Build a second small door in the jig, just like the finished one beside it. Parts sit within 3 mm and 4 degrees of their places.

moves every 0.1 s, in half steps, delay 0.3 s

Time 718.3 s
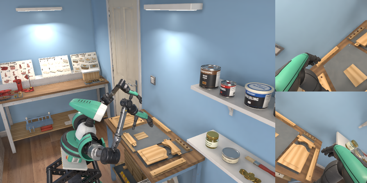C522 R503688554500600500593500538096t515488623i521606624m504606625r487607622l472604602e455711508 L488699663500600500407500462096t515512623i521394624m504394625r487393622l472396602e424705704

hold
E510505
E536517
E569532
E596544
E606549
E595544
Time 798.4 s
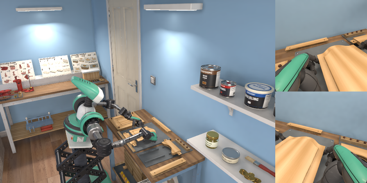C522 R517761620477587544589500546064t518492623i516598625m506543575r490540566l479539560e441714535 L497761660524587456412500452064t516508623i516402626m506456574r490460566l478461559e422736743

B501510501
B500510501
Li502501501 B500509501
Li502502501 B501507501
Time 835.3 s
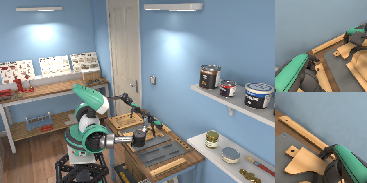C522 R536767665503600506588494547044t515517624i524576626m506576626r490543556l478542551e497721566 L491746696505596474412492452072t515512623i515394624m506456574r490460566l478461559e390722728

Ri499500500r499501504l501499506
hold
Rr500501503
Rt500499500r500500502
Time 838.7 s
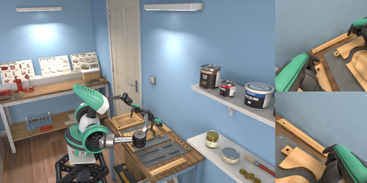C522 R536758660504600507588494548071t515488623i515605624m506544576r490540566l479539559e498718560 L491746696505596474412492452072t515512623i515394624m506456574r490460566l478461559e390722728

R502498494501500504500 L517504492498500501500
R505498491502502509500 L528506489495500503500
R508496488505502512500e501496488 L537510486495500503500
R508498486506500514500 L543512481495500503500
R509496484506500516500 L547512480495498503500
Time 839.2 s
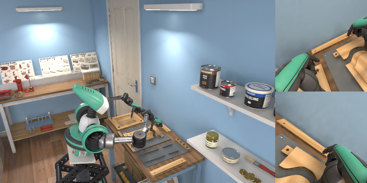C522 R536758659502600507588495548071t515488623i515605624m506544574r490540566l479539559e498718560 L493746695505596473412491453072t515512623i515394624m506456574r490460566l478461559e393722728

R509498484506502516500 L549512481493498502500
R509496484506502516500 L549512481493498502500e547502486
R506496485506500516500 L547512480493500502500
R507496483506500516500 L547512480496500501500
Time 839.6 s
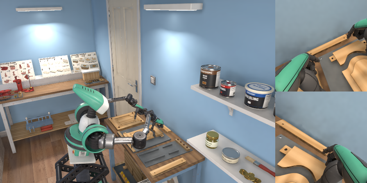C522 R537758657493599511588501547071t515488623i515605624m506544574r490540566l479539559e498718557 L500748692502595469413487453072t515512623i515394624m506456574r490460566l478461559e403725725

R509496484506502516500 L550512479496498501500
R508496486506502516500 L548512478493498502500
R508498486506500516500 L544514475
R506502485504500516500 L539520473498500501500
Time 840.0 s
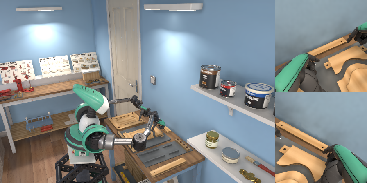C522 R538757653480597516588510547071t515488623i515605624m506544574r490540566l479539559e498720554 L512752687500593464413482453072t515512623i515394624m506456574r490460566l478461559e413726722

R505512489503500511500 L528526473
R502524494502500507500 L519530478
R499530496 L510532486
R496528499 L504530495
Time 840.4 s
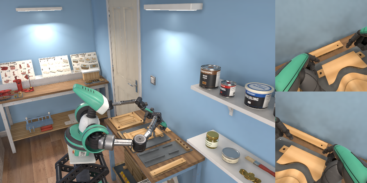C522 R540757650469593520586519547071t515488623i515605624m506544574r490540566l479539559e498721552 L522755681498592461414479454072t515512623i515394624m506456574r490460566l478461559e423727716

R498520499 L499522498
R498512499 L498514499
L498508499
R500502500
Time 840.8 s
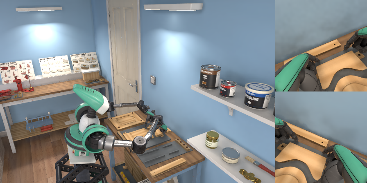C522 R540762650466592521586521547071t515488623i515605624m506544574r490540566l479539559e498724551 L524762678498592461414479454072t515512623i515394624m506456574r490460566l478461559e425730714

R500500500
hold
L500498500
hold
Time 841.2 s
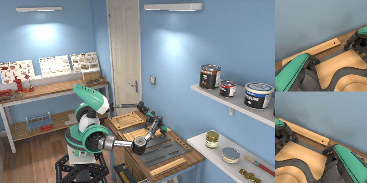C522 R540764649466592521586521547071t515488623i515605624m506544574r490540566l479539559e498725551 L524764677499592461414479453072t515512623i515394624m506456574r490460566l478461559e424731714

hold
R498498499 L500496500
hold
R500498500
R500498500
hold
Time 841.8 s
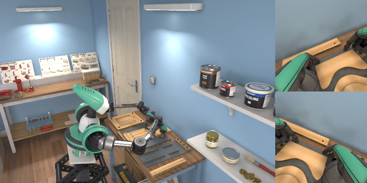C522 R539764649466592521586521547071t515488623i515605624m506544574r490540566l479539559e498725551 L524764678499592461414479453072t515512623i515394624m506456574r490460566l478461559e424731714

L498500499
R497498497 L496500499
R495498496 L495500496
R493500496 L491498495
R490500493 L489498495
R490500493e501494488 L490500493
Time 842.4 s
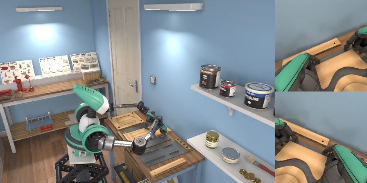C522 R539764649466592521586521547071t515488623i515605624m506544574r490540566l479539559e498725551 L524764677499592461414479453072t515512623i515394624m506456574r490460566l478461559e424731714

R490498493 L490500493
R489498495 L489500495
R489498495 L489498495
R489498495 L489498495e492494506
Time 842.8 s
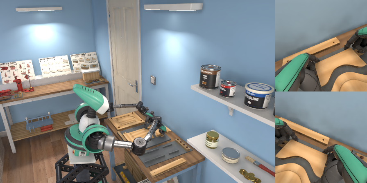C522 R537764648467592521586521547072t515488623i515605623m506544574r490540566l479539559e498725549 L522764676499592461414479453072t515512623i515394624m506456574r490460566l478461559e423731715

R490498493 L490498493
R490500493 L490498493
R489500495 L489500495
R489500495 L491500495
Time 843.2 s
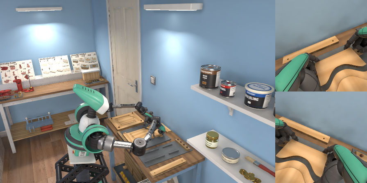C522 R535764647467592521586521547072t515488623i515606623m506544574r490540566l479539559e498725547 L520764675499592461414479453072t515512623i515394624m506456574r490460566l478461559e422731716

R491500495 L491500495
R493498496 L493498494
R495498496 L495498496
hold
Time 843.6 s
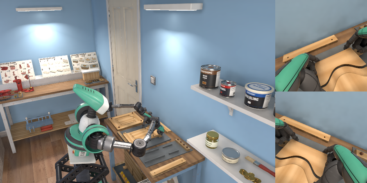C522 R533764646467592521586521547072t515488623i515606623m506544574r490540566l479539559e497725545 L518764674499592461414479453072t515512623i515394624m506456574r490460566l478461559e420731717

hold
hold
hold
hold
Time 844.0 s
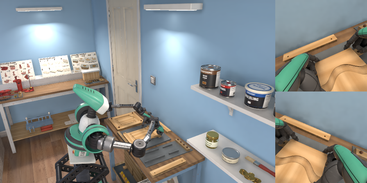C522 R532764645466592521586521547072t515488623i515606623m506544574r490540566l479539559e497725544 L517764674499592461414479453072t515512623i515394624m506456574r490460566l478461559e420731717

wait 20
R498500499 L499500498
R496500499
L496500499
R497498497 L496498499
R495498496 L496498499
L497498497
R496500499 L497500497
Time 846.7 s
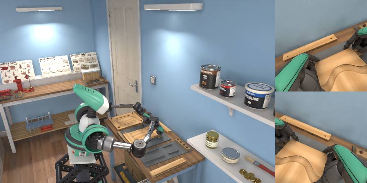C522 R532764645466592521586521547072t515488623i515606623m506544574r490540566l479539559e497725544 L516764673499592461414479453072t515512623i515394624m506456574r490460566l478461559e420731717

L496500499
R499500498
hold
hold
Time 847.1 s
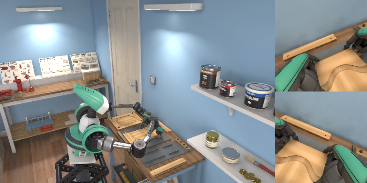C522 R531764645466592521586521547072t515488623i515606623m506544574r490540566l479539559e497725543 L516764673499592461414479453072t515512623i515394624m506456574r490460566l478461559e419731717

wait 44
R502494501 L502494501
R508490502 L505490504
R510482503 L509480505
R510472501 L510472507
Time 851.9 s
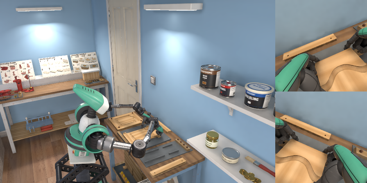C522 R531764645466592521586521547072t515488623i515606623m506544574r490540566l479539559e497725543 L516764673499592461414479453072t515512623i515394624m506456574r490460566l478461559e419731718

R510462494 L510466507
R510458488498502499500 L511466505502500499500
R508466473497510497500 L516476509507500498500
R506478456497518497500 L521488514513502499500
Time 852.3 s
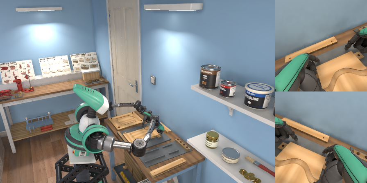C522 R533759645466592521586521547072t515488623i515606623m506544574r490540566l479539559e497724544 L518759674499592461414479453072t515512623i515394624m506456574r490460566l478461559e421730717

R507492444495524496500e494486455 L524496517516502500500
R509496440493526496500 L526500518517502499500
R507494440493526494500 L526502518517502499500
R507496440493526494500 L526500520517502499500
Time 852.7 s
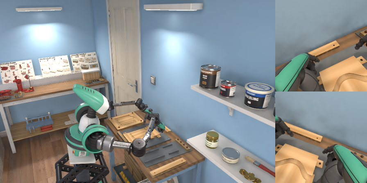C522 R535753638470593522590520538072t515488623i515606623m506544574r490540566l479539559e497721540 L522755677499594467413483453072t515512623i515394624m506456574r490460566l478461559e424727715

R507496440493526496500 L526500520517500499500
R507496440493526496500 L528500520517500499500
R506494441493526496500 L526500518517502499500e518486488
R507494440493526496500 L526500518518502497500
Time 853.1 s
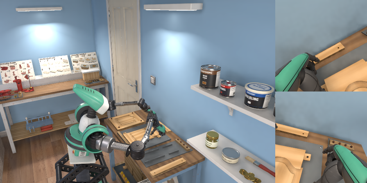C522 R536753626478595523596518521072t515488623i515606623m506544574r490540566l479539559e495719530 L527755681499597478413488453072t515512623i515394624m506456574r490460566l478461559e428725713

R507494440493526496500 L524498517515502498500
R507494440493526496500e486488469 L522500517515502498500
R506496441493526496500 L519500514513502497500
R506496441493526496500 L514500510509500498500
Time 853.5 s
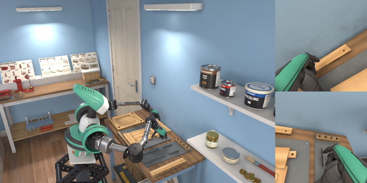C522 R538752612486597522599515498072t515488623i515606623m506544574r490540566l479539559e492718523 L534756686500600491412496453072t515512623i515394624m506456574r490460566l478461559e432723710

R506498441493526496500 L510500507506500500500
R508496442493526494500 L507498506504500499500
R508498442493526496500
R509500444492526498500
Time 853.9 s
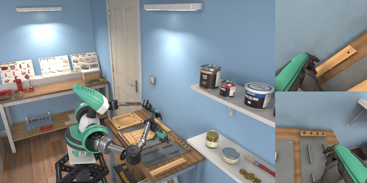C522 R539751599493598519597511478072t515488623i515606623m506544574r490540566l479539559e489716516 L537756689501600499412501453072t515512623i515394624m506456574r490460566l478461559e435722707

R509504444492526500500 L500500500
R509508446493526502500
R511510447493526502500e493494488
R511508447493528502500
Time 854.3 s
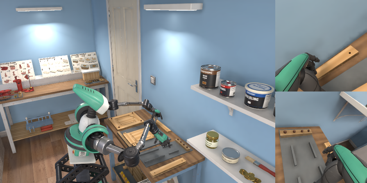C522 R541751586499599515591507459072t515488623i515606623m506544574r490540566l479539559e486716512 L538756689502600501412502453072t515512623i515394624m506456574r490460566l478461559e436721707

R511506445493528502500
R511506447494526500500
R510508449494526500500
R512508451493526502500
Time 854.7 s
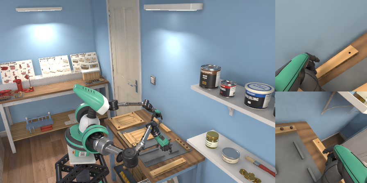C522 R543753576500599511582506443072t515488623i515606623m506544574r490540566l479539559e484715509 L538756689501600501412501453072t515512623i515394624m506456574r490460566l478461559e436722707

R512506456493524502500
R511506460494522500500
R508506463494520500500
R506506464496518501500
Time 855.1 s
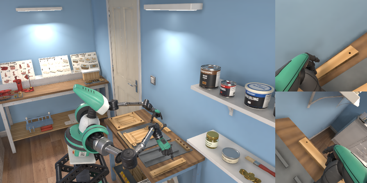C522 R546755563500600506568504427072t515488623i515606623m506544574r490540566l479539559e483716507 L538756689502600501412502453072t515512623i515394624m506456574r490460566l478461559e436722707

R506504471496514501500
R506504473496512501500
R504504478498510501500
R503502482498510499500
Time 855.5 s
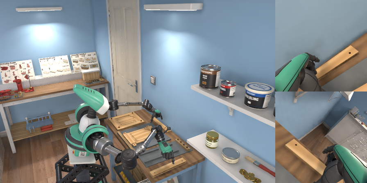C522 R547756555501600502557502418072t515488623i515606623m506544574r490540566l479539559e482716507 L538756689502600501412502453072t515512623i515394624m506456574r490460566l478461559e436722707

R502500486498508499500
R501500490
R502500494500502500500
R501500498
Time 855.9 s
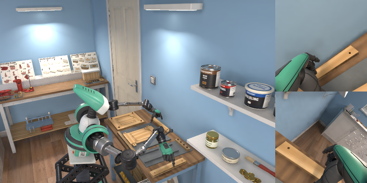C522 R548757550500600500550500413072t515488623i515606623m506544574r490540566l479539559e482717506 L538756689502600501412502453072t515512623i515394624m506456574r490460566l478461559e436722707

hold
hold
hold
Ri501500500m500500503
Ri504500501m499504520
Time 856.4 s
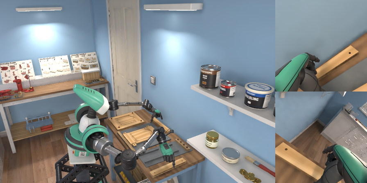C522 R548757549500600500549500413072t515488623i515606623m506544574r490540566l479539559e482717506 L538756689502600501412502453072t515512623i515394624m506456574r490460566l478461559e436722707

Ri507501501m499525543
Ri507500501m500549545
Rm501557529
Rm501533509
Rm501519500
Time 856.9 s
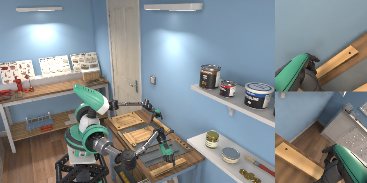C522 R548757549500600500549500413078t515488623i520606624m505555608r490540566l479539559e482717506 L538756689502600501412502453072t515512623i515394624m506456574r490460566l478461559e436722707

hold
hold
hold
hold
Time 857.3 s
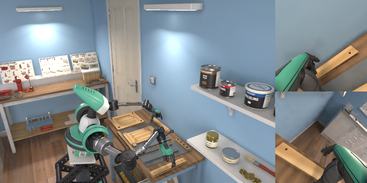C522 R548757549500600500549500413096t515488623i523606624m506601626r490540566l479539559e482717506 L538756689502600501412502453072t515512623i515394624m506456574r490460566l478461559e436722707

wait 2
Rt500503501i500495501m500497500 Lt500490502i500503501
R500502500t500508501i500489501m500491500 L502502501t500485502i500509502
R500504500t500511501i500486501m500488500 L505504504t500483501i500514501
R498506499t500512500i500489500m500488500 L507506504t500488500i500514501
R498506499t500511500i500496500m500489500 L507506504t500490500i500511500
R500506500t500505500i500496500m500495500e500494500 L507506504i500505500
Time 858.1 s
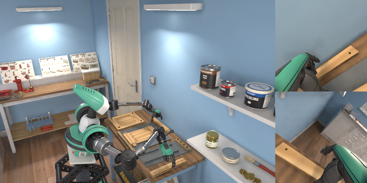C522 R548757549500600500549500413095t515491624i523600626m506603625r490540566l479539559e482717506 L538756689502600501412502453062t515504624i515398625m506456574r490460566l478461559e436722707

R500508500t500503500i501500500m500499500 L507506504i500504500
R500506500t500508500i500496500m500498500r500500499l500501499 L507506504i500499500
R498508499t500501500i500501500m500499500r500500501l500501500 L507508504t500493499i500506500m500500499r500500499
R498506499t500507500i500497500m500496500r500500499 L507506506t500501500i500501500m500501500
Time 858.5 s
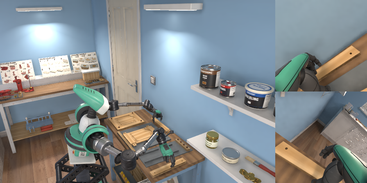C522 R548759549500600500549500413069t515505624i523590626m506589625r490540566l479539559e481717506 L540757690501600500412501453040t515490625i515413625m506456574r490460566l478461559e437722706

R500506500t500497500i500500499m500499500r500500501l500500501 L507506506t500497500i500504500
R500506500i500499500 L507506504t500503500i500501500m500500501
R499508502i500501500m500501500 L509506505i500501500
R500508500 L509504505r500500501
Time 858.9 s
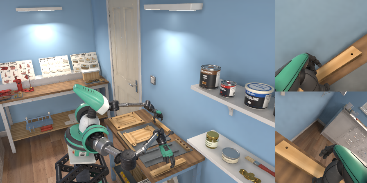C522 R548760549500600500549500413064t515508624i524588626m506588625r490540566l479539559e481717506 L542759691501600500412501453034t516486624i515416626m506456574r490460566l478461559e438723705

R500506500 L507504504
R498506499 L507504506
R498506499 L507506504
R500506500 L509506505
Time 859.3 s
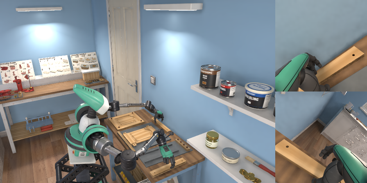C522 R548762550500600500549500413066t515506624i524587625m506587625r490540566l479539560e481717506 L544760692501600500412501453036t516488624i515418626m506456575r490460566l478461559e439723703

R500508500 L510506503
R500508500 L507506504
R498508499 L503508503
R498508499 L501510502
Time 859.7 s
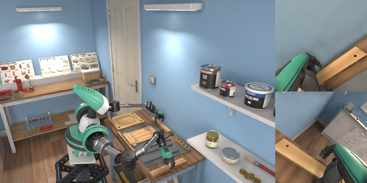C522 R548764549500600500549500413066t515506624i524587625m506587625r490540566l479539560e481718506 L546762693501600500412501453036t515488624i515418626m506456575r490460566l478461559e440723702

R500508500 L502510501
R500506500 L502510501
R500506500 L500512500e501498498
R500506500 L500512500
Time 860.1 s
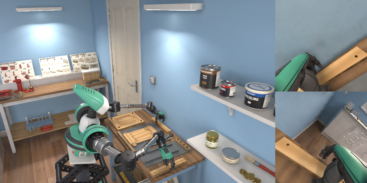C522 R548766549500600500549500413066t515506624i524587625m506587625r490540566l479539560e481718506 L547764694501600500412501453036t515488624i515418626m506456575r490460566l478461559e441724701

R500506500 L500510500
R498508499 L498512499
R500508500 L500510500
R500508500 L500510500
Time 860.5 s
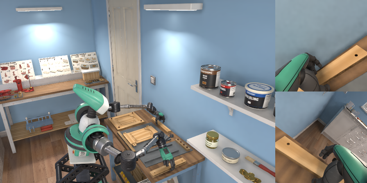C522 R548767549500600500549500413066t515506624i524587625m506587625r490540566l479539560e481718506 L547766694502600501412502453036t515488624i515418626m506456575r490460566l478461559e441724700

L500508500
R498504499 L498506499
hold
hold
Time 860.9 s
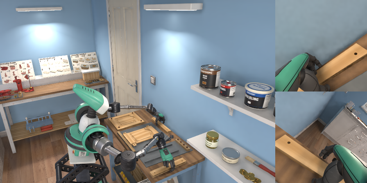C522 R548769550500600500549500413066t515506624i524587625m506587625r490540566l479539560e481719506 L547769694501600501412502453036t515488624i515418626m506456575r490460566l478461559e441725700

hold
R502498501t500505500i500496500m500496500 Lt500495500i500504500
Ri500495500m500495500 L501500498i500505500
Rt500505500m500495500 Li500505500
Rt500505500i500495500m500495500 Lt500496500i500505500
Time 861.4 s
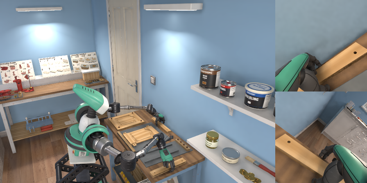C522 R548770549500600500549500413066t515506624i524587625m506587625r490540566l479539560e481719506 L547770694501600501412502453036t515488624i515418626m506456575r490460566l478461559e440726700

Rt500504500i500495500m500495500 L500498500i500501500
Rt500504500i500495500m500495500 Lt499496500
Rt500504500i500495500m500495500 Lt499496500i500499500
Rt500504500i500495500m500495500
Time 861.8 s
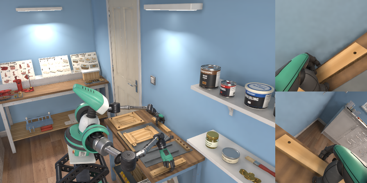C522 R549770550500600500549500413056t515511624i524583625m506582625r490540566l479539560e481719506 L547770694502600501412502453029t516484624i515422626m506456575r490460566l478461559e441726700

Rt500504500i500495500m500495500 Lt500496500
Rt500504500i500495500m500495500 Lt500496500
Rt500504500i500495500m500495500 Lt501500500i500502500
Rt500501500i500499500m500499500 Lt501493498i501510498m500500498r500500498l501500499
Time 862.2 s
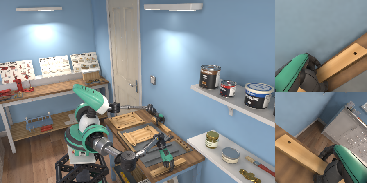C522 R549770550500600500549500413043t515517624i524575626m506575625r490540566l479539560e481719506 L547770694501600501412502453024t515479624i515423626m506456575r490460566l478461559e441726700

Rt500510498i500496499m500496498r500500498l500500499 Lt502484496i502519496m500500497r500500497l501500497
Rt501519496i499492498m500492497r500500497l500500497 Lt501478494i502523495m500500497
Rt502524494i499489497m500489496l501500497 Li502521495m500500497r500500497
Rr500500497 Lt501478494i502521495m500500497r500500497l501500498
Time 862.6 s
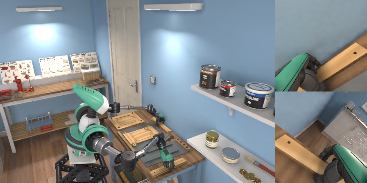C522 R549770550500600500549500413039t515518625i524572626m506572626r490540566l479539560e481719506 L547770694501600501412502453021t515477624i515425625m506456574r490460565l479461559e441726700

Rt502523494i499488497m499488496r500500497l501501498 Lm500500497l501499498
Rl500500498 Lm500500497r500500497l500500498
Rr500500497l500500498 Lm500500497l500500498
R500494500l500500498 L498494499m500500497r500500497l500500498
